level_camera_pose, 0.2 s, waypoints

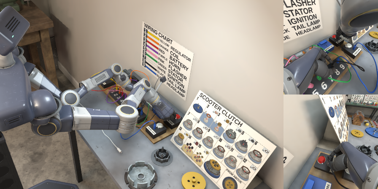R 199 1041 1107, 42 84 33, 58 3 -81, 0, tips 15 36 124, 16 56 126, 6 44 64, -9 41 57, -22 41 52. L 20 1050 1171, 8 83 -55, -98 -4 -20, 8, tips 15 -30 125, 15 -63 125, 6 -43 74, -10 -40 66, -21 -39 60. Base. Camera 1114, 2 63 77, 100 -4 0
R550760527542584533558503419000t500500500i500500500m500500500r500500500l500500500 L505763543508583445402496480008t500500500i500500500m500500500r500500500l500500500 B500500500

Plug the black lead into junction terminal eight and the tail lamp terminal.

R550763526542585533558503419000t503525489i505474488m500501499r499501499l500501500 Lm500501500l500500499
